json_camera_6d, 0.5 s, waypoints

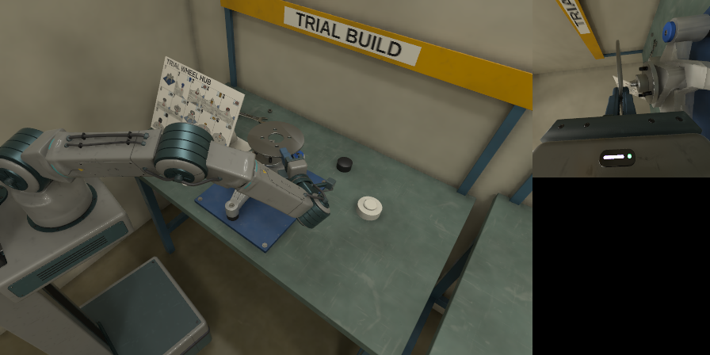R 51 -70 960, -28 -68 67, -1 71 71, 5. Base. Camera 882, 1 -68 -73
{"arm": {"position": [0.051, -0.070, 0.960], "rotation": [0.960, -0.189, 0.206, -0.014, 0.705, 0.709], "gripper": 0.005}, "base": [0.000, 0.000, 0.000]}

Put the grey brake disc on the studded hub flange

{"arm": {"position": [0.037, -0.071, 0.966], "rotation": [0.940, -0.242, 0.241, -0.013, 0.680, 0.733], "gripper": 0.000}, "base": [0.000, 0.000, 0.000]}
